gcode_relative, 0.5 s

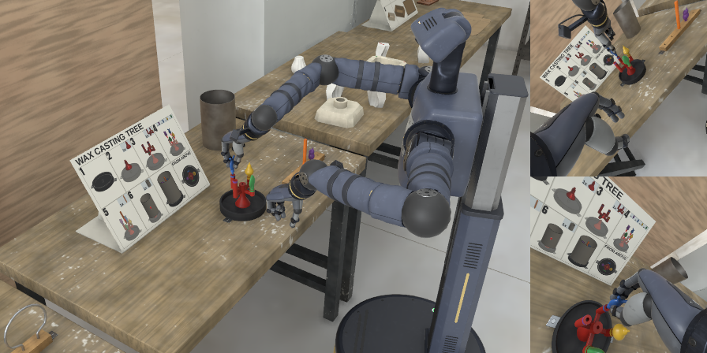R 632 49 953, 6 -1 -100, 89 -45 6, 5, tips 14 35 124, 25 54 126, 6 56 125, -10 43 56, -22 42 51. L 405 302 963, 1 0 -100, -82 57 -1, 30, tips 15 -24 124, 24 -69 126, 6 -70 125, -10 -41 66, -21 -39 60. Base. Camera 160 1525 1887, 20 -82 -54, -97 -24 0

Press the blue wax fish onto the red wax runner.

T1 G91 G1 X-0.6 Y0.1 Z-5.0 A0.0 B0.0 C0.0 S0.0
T2 G91 G1 X0.0 Y0.0 Z0.0 A0.0 B0.0 C0.0 S30.3
